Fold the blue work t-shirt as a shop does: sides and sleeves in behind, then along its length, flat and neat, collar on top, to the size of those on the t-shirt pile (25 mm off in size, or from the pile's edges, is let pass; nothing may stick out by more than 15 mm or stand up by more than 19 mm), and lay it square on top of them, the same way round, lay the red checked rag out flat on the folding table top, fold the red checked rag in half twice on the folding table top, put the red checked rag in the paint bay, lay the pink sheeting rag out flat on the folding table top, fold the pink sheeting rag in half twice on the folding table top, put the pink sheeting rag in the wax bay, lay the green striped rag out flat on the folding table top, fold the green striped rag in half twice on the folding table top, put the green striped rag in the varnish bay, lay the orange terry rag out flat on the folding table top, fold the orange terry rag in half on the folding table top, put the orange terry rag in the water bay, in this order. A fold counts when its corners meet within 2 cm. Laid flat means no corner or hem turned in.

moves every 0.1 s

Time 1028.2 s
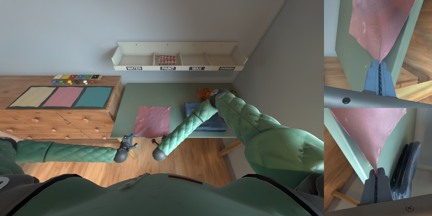C552 R517705343541546579501413550002e583607353 L441703343510550586501586450002e331609282 E500552

hold
hold
hold
hold
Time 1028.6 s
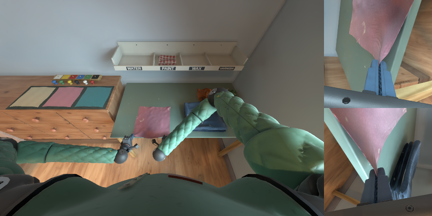C552 R517705343542546578502413550002e582606354 L441704343510550586500587450002e330609282 E500552

R500496501497500500500 L500496501497500501500
R500492503493499501500 L500493502493500501500
R501487506489498501500 L501489504489500500500
R503485507487498501500 L502486507487500500500e494480513
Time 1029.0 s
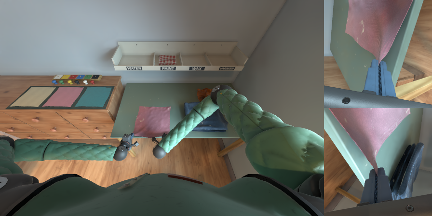C552 R518702344540554574501419558002e586601356 L441701344510558581500581442002e329606283 E500552

R502483508486499502500 L501484509485500500500e495477516
R502483510485499502500 L501482510484500500500
R501482511485499501500e519470506 L501481511485500500500
R501479513485499501500e519467506 L502480514485500500500
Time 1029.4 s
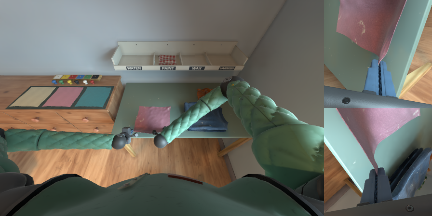C552 R518694348538570561501434575002e595589358 L441694349510575566500566425002e326595289 E500552

R502480515485499502500e521468504 L502481515485500500500
R503482516485499502500 L503481516485500500500
R503483518485499501500 L503482517485500500500
R502484519485500501500 L503483519485500500500
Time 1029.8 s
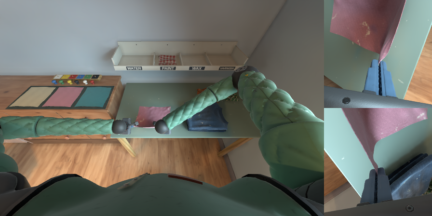C552 R518687356535583544501453588002e604576359 L441687356510587548500548412002e327586297 E500552

R501485520486500501500 L502484520485500500500
R501486521486500501500 L502485521485500500500
R502485524485500500500 L503485523484500500500
R503488523485500500500 L503488525484500500500e515484530
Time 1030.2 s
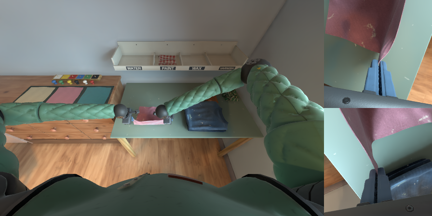C553 R518680366535591524502474596002e610567359 L442680366510596526500526404002e330578306 E500552

R503492523485500500500 L502492525485500500500
R503496524485500501500e499496501 L503495525486500501500
R503499525486500502500e495499502 L503498526486500501500
R503501525487500502500 L503500527486500500500
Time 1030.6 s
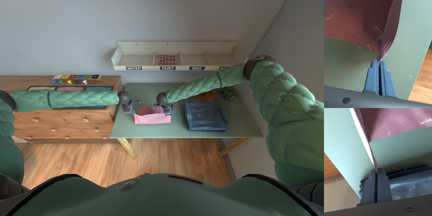C553 R519679376534594503502496600002e611564358 L443679377510599505500505400002e337574317 E500552

R503503525487500502500 L502503526486500500500
R503504525487500501500 L502504526487500500500
R503503524487500501500 L502505525487500500500
R503504522488500502500 L502506522488499501500
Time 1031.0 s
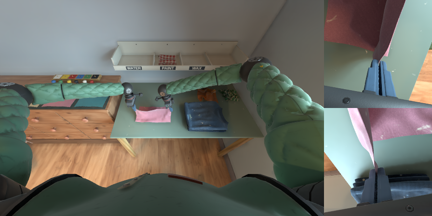C553 R520681387532593484502517599002e608567358 L443681389510598484500483401002e346576326 E500552

R502506522490500502500 L503507519489500501500e529510524
R503509520490500502500 L504508518491500500500e530511523
R503511518491500502500 L503511518491500500500e531515521
R503513517492500501500 L502513517491500500500e532516520
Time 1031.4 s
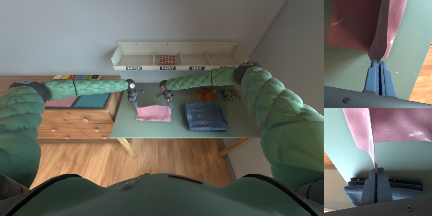C553 R521685397529591469501532595002e603573359 L444686398510594468500468405002e356580334 E500552

R503515516492500501500 L502513515492500500500
R503515515493501501500 L502512514493500501500
R502514513494500501500 L502512513494500501500
R501513512495500500500 L502512513495500500500
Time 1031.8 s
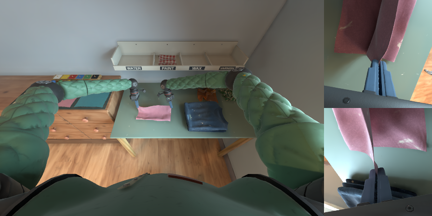C553 R522692404527587458501543590002e596580359 L445692404510590457500457410002e366585340 E500552

R502512512496500500500 L501512511496500500500
R502512510496500500500 L501511509496500501500
R503509507497500500500e473516502 L500508508497500501500
R501506503498500500500e476513502 L501506505497500500500
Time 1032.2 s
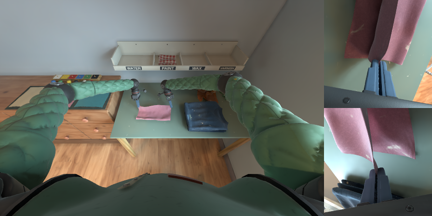C553 R522698408527584453501549587002e588586359 L445697409510587452500451413002e374590343 E500552

R501502501499500500500e482509501
hold
hold
L501498499
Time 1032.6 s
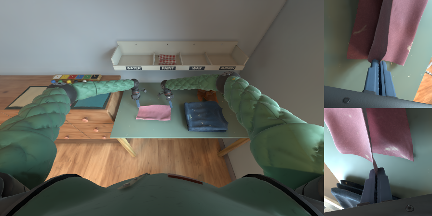C553 R522698409527583452501550587002e587586359 L445698410510586450500450413002e376590343 E500552

hold
hold
hold
L501499500
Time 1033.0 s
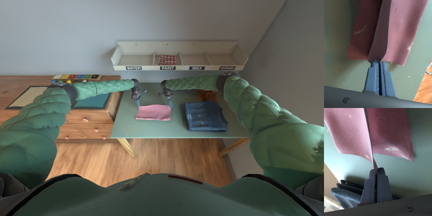C553 R522699409527583452501550587002e587586359 L445698410510586450500450413002e376590344 E500552

hold
hold
hold
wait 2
R501501502499500500500 L501501500
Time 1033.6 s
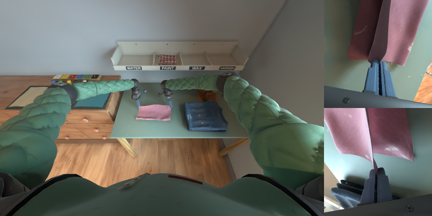C553 R522699409527583452501550587002e587586359 L445698410510586450500450413002e376591344 E500552

R501503505 L501503503499500500500
R501505507498500500500 L501506505498500500500
R502506509 L501506506498500500500
R502507509499499500500 L502507506498500500500
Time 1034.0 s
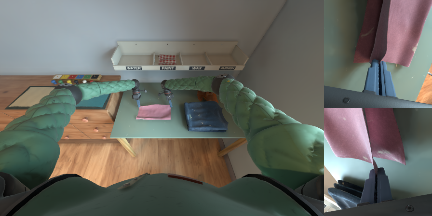C553 R522702413527582449501552585002e582589359 L445702413510585448500448415002e381593345 E500552

R501507508499499500500 L501506506e528510510
R501506506499500500500 L500506505499500501500
R501505505499500500500 L500505506
R501503504 L501504504
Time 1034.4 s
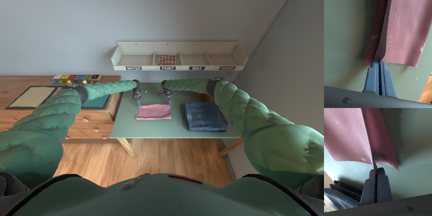C553 R522705416528581448501554584002e576593358 L445705416510584447501446416002e386595347 E500552

R501501502500500500515 L501501503499500500515
R502498501500500500511 L501498501500500500511
R501495501501500500517 L501495500502500500517
R501494504503500500500 L500494503503500500500
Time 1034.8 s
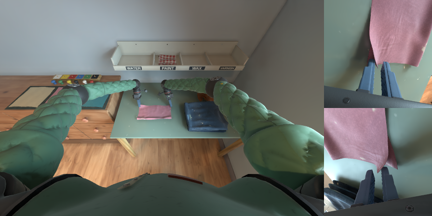C553 R522704418528581449501553585019e575593358 L445705417510584447501447415013e387595347 E500552

R500495507505500500508 L500494507504500500509
R501496511506500500500 L501496512506500500500
R501496515506500500504 L501496515507500500504
R501496514509501501500 L501495514509500501500
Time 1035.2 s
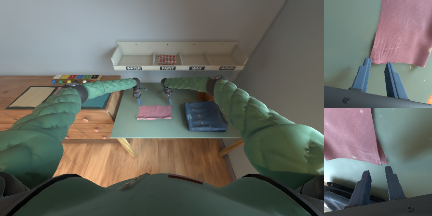C553 R522704424527585456501546589026e575591359 L445704423510589455500455411026e387594347 E500552

R501495511512501503504e503495502 L501494512511500500504
R502492508513501504500e511492502 L501492508513500500500e496494501
R501490506513502505506e514493500 L501490505513500501506
R500488502513502506500 L501488502513501502500
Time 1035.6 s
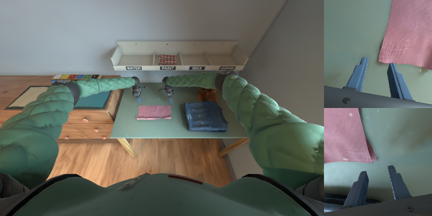C553 R522701427521594473501527596036e585584360 L445701426509596472500472404036e380589346 E500552

R499487496513501506507 L502487498513501502507
R498485492513501506500 L504486493513500503500
R497485488512501507509 L504486488512500503509
R496488485509501507500 L505487484510501503500
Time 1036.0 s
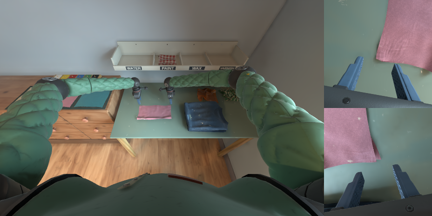C553 R521695424512599491501509600052e600578358 L446696423505599491500491400052e370583343 E500552

R496489481507501507509e519495495 L505489481507501503509
R496492475505501506500 L505491476505500503500e494494498
R496493472504500506505 L506492472504500503505e495495498
R496494475502500505500 L505494474503500502500e497500498
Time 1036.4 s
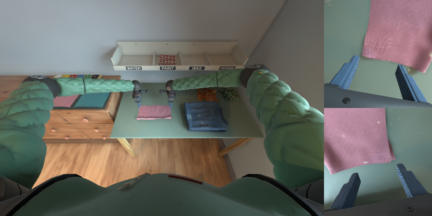C553 R519692413503600499501501600066e611574356 L449692413500600499500499400066e363578340 E500552

R497496480501500504500 L504497479e499502499
R499498488501500502500 L502497489501500501500
L501498496
hold
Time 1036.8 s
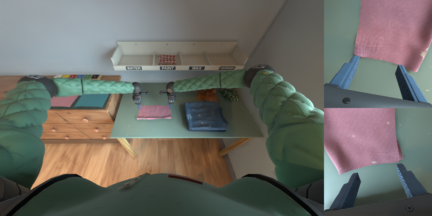C553 R518691410500600500501500600066e615573354 L449692410499600501500501400066e361577340 E500552

L500499499
hold
hold
hold
R501498498 L500497498
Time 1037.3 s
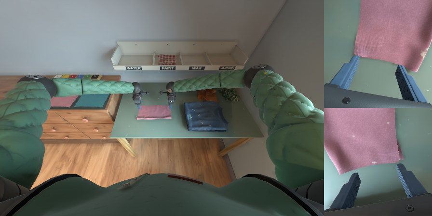C553 R518691410500600500501500600066e615573354 L449692409499600500500500400066e361576339 E500552

hold
L501498499
hold
hold
L500503503499500500492
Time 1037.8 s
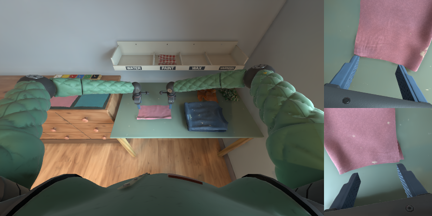C553 R518691410500600500501500600066e615573354 L449691409499600500500500400066e361576339 E500552

L499508509499500500476
L497513514498500500500
L496516516498500500465
L498516515498500500500
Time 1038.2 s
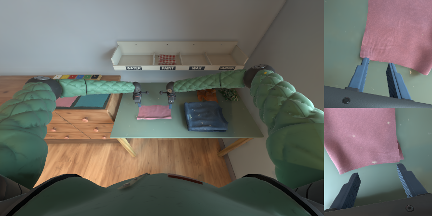C553 R518691410500600500501500600066e615573354 L448697415500600497500497400028e366580341 E500552

L499514513498500500492
L500512509
L499511507499500501492
L499510506
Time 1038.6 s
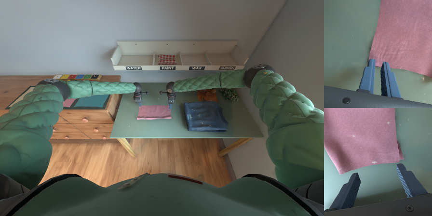C553 R518691409500600500501500600066e615573354 L447704420499600494500494400012e371585343 E500552

L501508505499500500500
L501506502e516508506
L500503500
L500500499500500500500
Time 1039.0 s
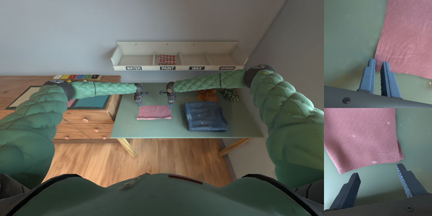C553 R518691409500600500501500600066e615573354 L447708422499600493500493400012e374587344 E500552

L500499499500500500503
hold
hold
L501498499500500500495
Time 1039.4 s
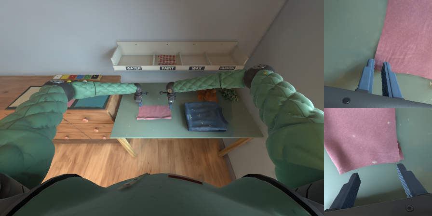C553 R518691409500600500501500600066e615573354 L447708422500600493500493400015e374587344 E500552

hold
hold
hold
L500500497498500500500
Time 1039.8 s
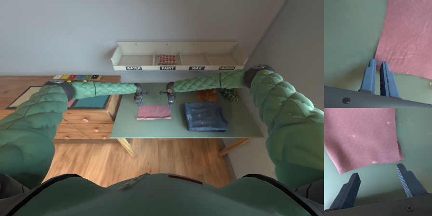C553 R518691409500600500501500600066e615573354 L447708422500600493500493400009e374587344 E500552

L500501496497500500500
L501501497498500500500
L501501498499500501503
L500501498500500501503
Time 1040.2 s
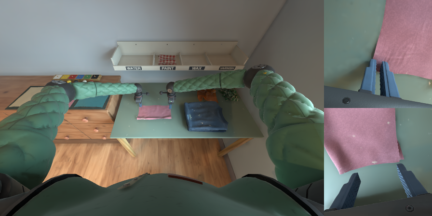C553 R518691409500600500501500600066e615573354 L447709421499599490500490401009e375588344 E500552

L500501498500500500503
L500500497500500500495
L500500496500500500495
L499499496
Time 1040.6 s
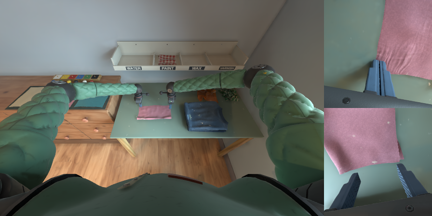C553 R518691409500600500501500600066e615573354 L446710420499599490500490401002e375588344 E500552

L499499496
L500499496500500500497
L500499495
L499499495500500500506
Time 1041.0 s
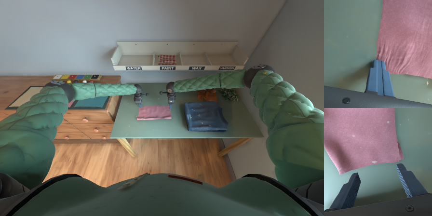C553 R518691409500600500501500600066e615573354 L446710419500599489500489401000e373588343 E500552

L498499495
hold
hold
hold
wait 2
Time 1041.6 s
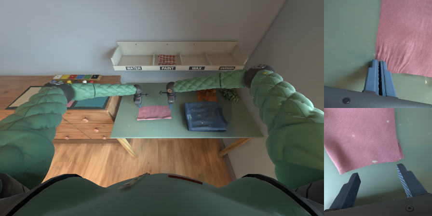C553 R518691410500600500501500600066e615573354 L446710418500599489500489401002e372588343 E500552

R502501505499500500492
R503503512498500500476
R503506519496500500500
R504508523495500500482
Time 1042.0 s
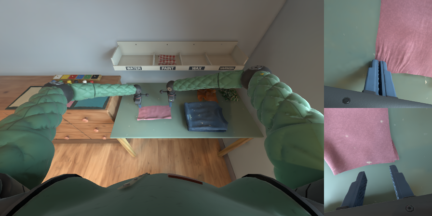C553 R519693415500600496501504600042e612576355 L446710418500599489500489401002e372588343 E500552

R505510522495500500500
R504510518495500500485
R503508514496500500500
R503509509496500500500
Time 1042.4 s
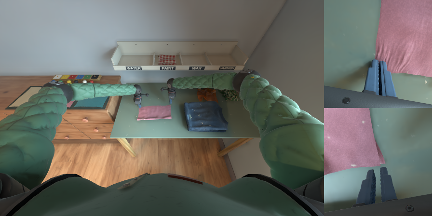C553 R520698423500599488501512599010e605581356 L446710418500599489500489401002e372588343 E500552

R503510506
R502510503499500500490e482512502
R500510501500500500500
R500509500
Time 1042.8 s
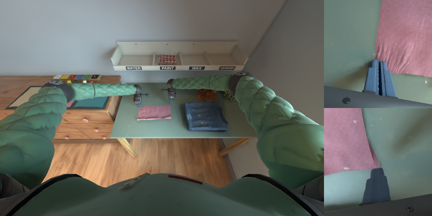C553 R521703426500599485501515599000e601584356 L446709418500599489500489401002e372588343 E500552

R501508499
R502505500
R501501500
hold
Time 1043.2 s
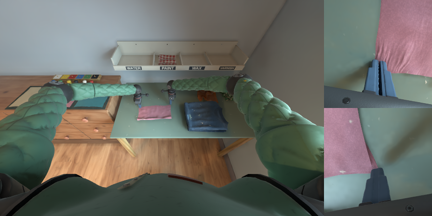C553 R521706426500599485501515599000e600586356 L446709418500599489500489401002e372588343 E500552

hold
hold
R500500499505500500500
R499501500509500500500
R499501501510500500500
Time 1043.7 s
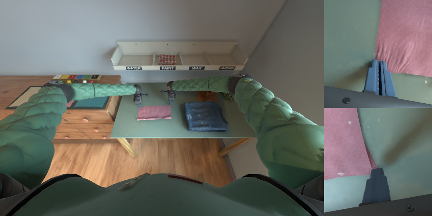C553 R520706426500600492501508600000e601585356 L446709418500599489500489401002e372588343 E500552

R499501501510500500500
R500501500508500500500
R500502500505500500500
R500502499503500500500
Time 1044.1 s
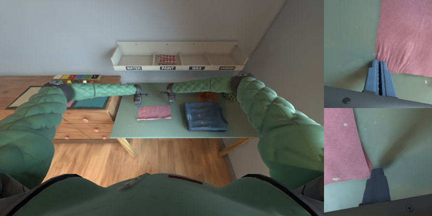C553 R520708427501600504501496600000e603584355 L446709418500599489500489401002e372588343 E500552

R501502499
R501502499
R501502499
R501501499
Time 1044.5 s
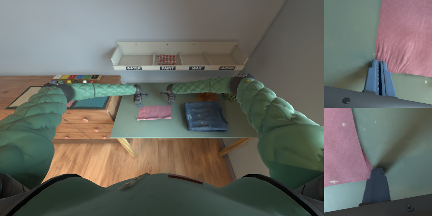C553 R520709427501600505501495600000e603585355 L446709418500599489500489401002e372588343 E500552

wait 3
L500500498
L498500498
L497499497
L497499497
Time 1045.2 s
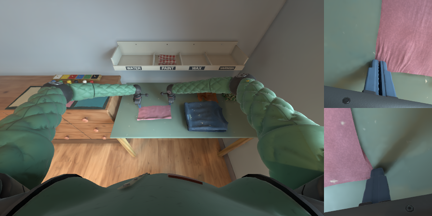C553 R520709427501600505501495600000e603586355 L445709418500599489500489401002e372588343 E500552

L498499497
L498499497
L498499497
L498500498
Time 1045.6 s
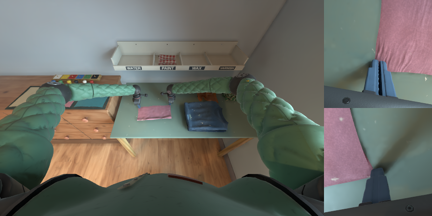C553 R520709427501600505501495600000e603586355 L444709417500599489500489401002e371588342 E500552

hold
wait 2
L501498499
L501495498
L500491499
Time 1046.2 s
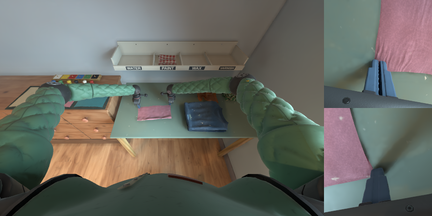C553 R520709427501600505501495600000e603586355 L443709417500599489500489401002e370588342 E500552

R500499499500500500514e489505502 L500487499501500501508
R501495499500500500507e491503502 L500484498503500501500
R502490498500500500503e496500501 L500481495504500500515
R504484498e500497501 L500479492505500500500e493490498
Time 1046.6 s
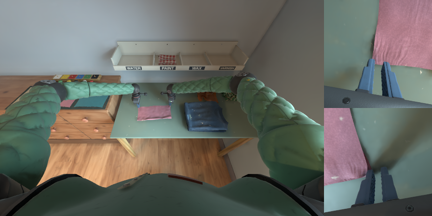C553 R520708426501600504501496600004e604584355 L443703416499600493500493400017e366584340 E500552

R506479498501500500515e503494501 L500476490506500500511e491488498
R508477497500500500500e505493500 L500478489505500500500
R510479495499500500517e506495499 L500481488503500500513
R513480492498500500500e508495498 L499483489
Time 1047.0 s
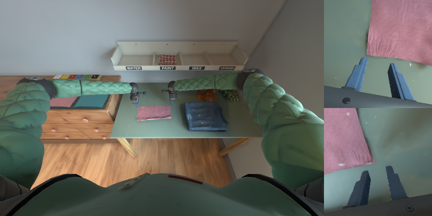C553 R523699426501600504501496600036e609578355 L443694412499600500500500400041e359577338 E500552

R517479489498500500516e514492496 L498485489500500500512
R521478486497500501500e517492495 L497486489
R523479483497500500508e519492493 L497486489499500500507
R520482484498500500500e514493495 L498489491
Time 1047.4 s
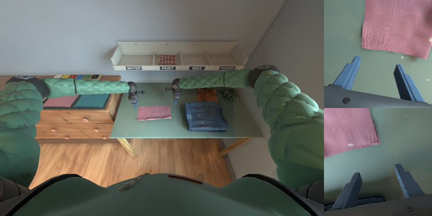C553 R531690420501600501501499600060e620572352 L441689407500600500500500400060e355574335 E500552

R515487487 L498493493
R509493493 L499496495
hold
hold
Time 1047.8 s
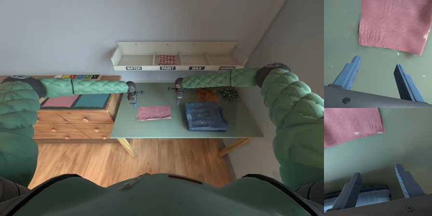C553 R535687417500600500501500600060e625569350 L440687406500600500500500400060e353573334 E500552

hold
hold
hold
R492502496500500500504 L505502498501500500504
